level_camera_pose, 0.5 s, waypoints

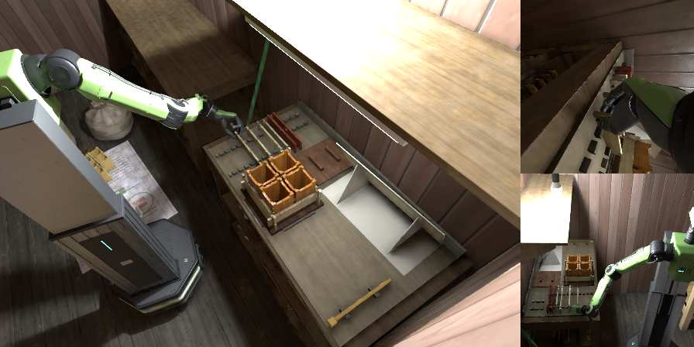R -190 1013 997, 36 67 -65, 86 4 51, 13, tips 15 33 124, 24 61 125, 6 61 126, -10 40 66. Base. Camera 1054, -6 80 60, 100 8 0
R453753499536567435586504551013t500500500i500500500m500500500r500500500 B500500500

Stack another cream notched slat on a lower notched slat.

R452753499536567435586504551000t501515496i498490498m500489497r500500499
